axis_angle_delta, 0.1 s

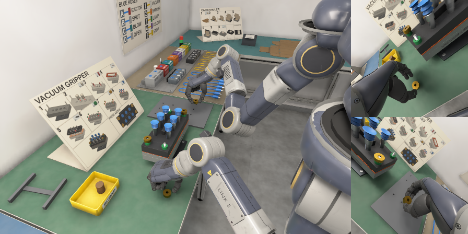R 448 -425 903, 0 0 -100, 96 29 0, 18, tips 15 30 124, 24 63 125, 6 63 125, -10 43 56, -22 42 51. L 390 12 844, 0 0 -100, -100 0 0, 36, tips 16 -21 124, 24 -72 126, 6 -73 125, -10 -40 66, -21 -39 60. Base. Camera 194 401 1411, 32 -75 -57, -92 -40 0

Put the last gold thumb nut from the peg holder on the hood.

right position: 1.3 2.3 1.8; rotation: 0.08 0.04 1.00 6.1; gripper: 0.4; thumb: 0.1 1.7 -0.6; index: -0.1 -0.7 -0.2; middle: 0.0 -0.9 -0.4; ring: 0.0 0.0 0.0; little: 0.0 0.0 0.0
left position: 0.0 0.0 0.0; gripper: 3.7; thumb: 0.0 0.0 0.0; index: 0.0 0.0 0.0; middle: 0.0 0.0 0.0; ring: 0.0 0.0 0.0; little: 0.0 0.0 0.0
base: 0.0 0.0 0.0
